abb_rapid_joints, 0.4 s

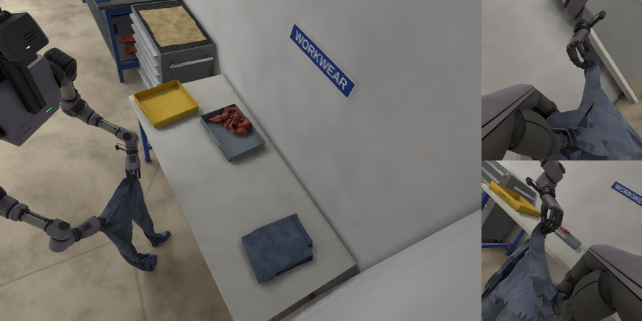R joints -17 10 96 70 -65 -87, 309 -149 909, 14 34 -93, 35 86 37, 0, tips 12 42 123, 21 50 126, 5 57 124, -11 50 122, -29 50 109. L joints -20 9 99 68 -59 -84, 309 149 911, 17 -32 -93, -44 82 -37, 0, tips 12 -50 122, 22 -64 125, 5 -64 126, -12 -57 121, -30 -58 109. Torso joints 703. Base. Camera 947 -549 2415, -6 58 -81, 94 32 16
T_ROB_R: MoveAbsJ [-16.7,9.6,96.2,69.6,-64.9,-87.2], vmax, fine, tool0;
T_ROB_R: g_MoveTo 0.0;
T_ROB_R: Set_thumb [11.6,42.3,123.1];
T_ROB_R: Set_index [20.7,50.4,125.7];
T_ROB_R: Set_middle [5.0,57.0,123.9];
T_ROB_R: Set_ring [-11.0,49.6,122.1];
T_ROB_R: Set_little [-28.7,50.3,109.5];
T_ROB_L: MoveAbsJ [-19.5,8.7,98.7,68.0,-59.4,-84.0], vmax, fine, tool0;
T_ROB_L: g_MoveTo 0.0;
T_ROB_L: Set_thumb [12.4,-50.1,122.1];
T_ROB_L: Set_index [21.9,-63.5,125.4];
T_ROB_L: Set_middle [5.0,-64.4,126.0];
T_ROB_L: Set_ring [-11.7,-57.1,121.4];
T_ROB_L: Set_little [-30.3,-57.8,109.4];
Set_torso [703.2];
Set_base [0.0,0.0,0.0];

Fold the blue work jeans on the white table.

T_ROB_R: MoveAbsJ [-17.5,11.1,101.4,70.9,-64.9,-83.0], vmax, fine, tool0;
T_ROB_R: Set_thumb [20.0,74.5,105.2];
T_ROB_R: Set_index [18.7,28.2,114.7];
T_ROB_R: Set_middle [5.0,52.3,120.9];
T_ROB_R: Set_ring [-11.0,49.4,121.8];
T_ROB_R: Set_little [-28.3,50.5,109.5];
T_ROB_L: MoveAbsJ [-20.2,10.3,103.4,69.7,-59.4,-80.1], vmax, fine, tool0;
T_ROB_L: Set_thumb [19.7,-78.4,105.3];
T_ROB_L: Set_index [20.0,-43.4,117.5];
T_ROB_L: Set_middle [5.0,-52.4,120.9];
T_ROB_L: Set_ring [-11.9,-57.3,121.4];
T_ROB_L: Set_little [-30.3,-58.4,109.4];
Set_base [0.1,0.0,0.0];
